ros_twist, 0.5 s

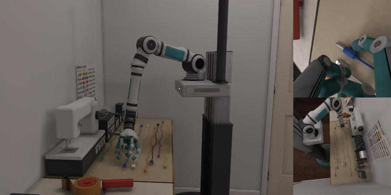R 476 378 50, 7 67 -74, -66 -53 -53, 30, tips 0 10 130, 37 -12 147, -14 -15 93, -23 31 147, -27 -9 146. Base. Camera 384 1657 561, -1 -99 -15, -100 1 0

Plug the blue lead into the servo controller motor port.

twist: {linear: {x: 0.003, y: -0.004, z: -0.014}, angular: {x: -0.01, y: -0.02, z: 0.02}}
gripper: {position: 0.031}
thumb: {thumb_x: 0.000, thumb_y: 0.000, thumb_z: 0.000}
index: {index_x: -0.005, index_y: 0.002, index_z: -0.001}
middle: {middle_x: 0.000, middle_y: 0.000, middle_z: 0.000}
ring: {ring_x: 0.002, ring_y: -0.004, ring_z: 0.000}
little: {little_x: 0.000, little_y: 0.000, little_z: 0.000}
cmd_vel: {linear: {x: 0.000, y: 0.000}, angular: {z: 0.000}}
